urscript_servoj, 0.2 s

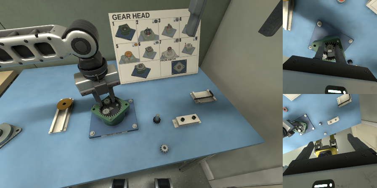R joints 121 38 -73 107 -52 115 -99, 311 -141 333, 0 0 -100, 0 -100 0, 110. L joints 90 40 -87 119 91 -92 104, 365 119 83, 0 0 -100, 43 -90 0, 32. Torso joints 385. Base. Camera 118 -1 395, 66 0 -75, -1 -100 0
servoj([2.1154, 0.6690, -1.2664, 1.8714, -0.9135, 2.0010, -1.7210]) # right
rq_move(0) # right
servoj([1.5731, 0.6985, -1.5255, 2.0779, 1.5951, -1.6091, 1.8213]) # left
rq_move(180) # left
set_torso([0.385])
set_base([0.000, 0.000, 0.0000])

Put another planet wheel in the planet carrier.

servoj([2.1621, 0.6890, -1.3493, 1.9195, -0.8967, 1.9269, -1.7050]) # right
rq_move(93) # right
servoj([1.5923, 0.6988, -1.5097, 2.0805, 1.6220, -1.6253, 1.8253]) # left
set_torso([0.382])
set_base([0.000, 0.000, 0.0001])
